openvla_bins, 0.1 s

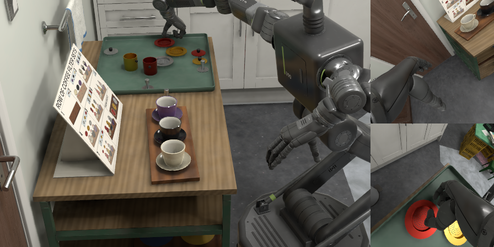R -61 -386 2515, -28 76 59, 91 1 42, 16, tips 17 25 106, 17 69 108, 6 43 74, -10 40 66, -21 39 60. L 275 90 1395, 3 83 55, 100 -3 0, 96, tips 15 12 123, 21 -106 124, 4 -106 125, -13 -107 122, -28 -104 102. Base. Camera 1099, -2 -83 -56

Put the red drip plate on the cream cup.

127 131 131 128 128 128 44 128 128 128 128 128 128 128 128 128 128 128 128 128 128 128 128 128 128 128 128 128 255 128 128 128 128 128 128 128 128 128 128 128 128 128 128 128 128 128 128
